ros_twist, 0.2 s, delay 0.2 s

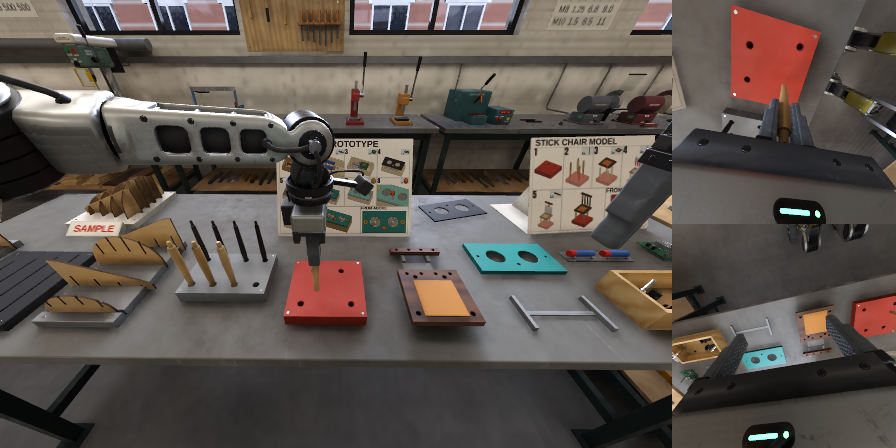R 291 -313 1160, 0 0 -100, 0 100 0, 110. L 436 39 999, 1 1 -100, -100 0 -1, 15. Base. Head 0 35. Camera 128 0 1284, 82 0 -57, 0 -100 0

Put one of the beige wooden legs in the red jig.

right_twist: {linear: {x: 0.000, y: 0.000, z: 0.000}, angular: {x: 0.00, y: 0.00, z: 0.00}}
right_gripper: {position: 0.110}
left_twist: {linear: {x: -0.023, y: -0.113, z: -0.027}, angular: {x: 0.00, y: 0.00, z: 0.00}}
left_gripper: {position: 0.000}
cmd_vel: {linear: {x: 0.000, y: 0.000}, angular: {z: 0.00}}
head: {pan: 0.00, tilt: 0.00}
